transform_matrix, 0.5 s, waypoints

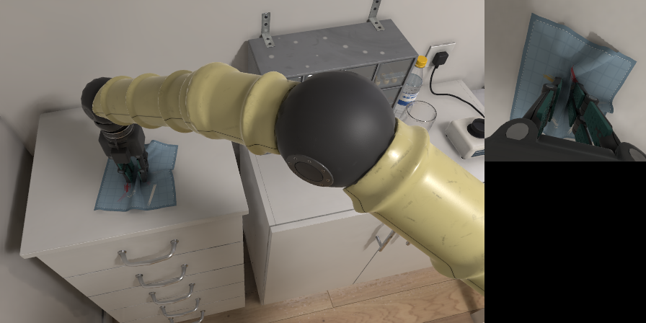R 969 -203 170, 0 0 -100, -81 -58 0, 23. Camera 478 69 892, 33 -48 -81, -84 -54 -1
matrix: 0.580 -0.815 -0.001 0.969 -0.815 -0.580 0.004 -0.203 -0.004 -0.002 -1.000 0.170; gripper: 0.023

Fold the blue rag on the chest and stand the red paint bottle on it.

matrix: 0.576 -0.818 0.000 0.972 -0.818 -0.576 0.015 -0.200 -0.013 -0.008 -1.000 0.164; gripper: 0.006
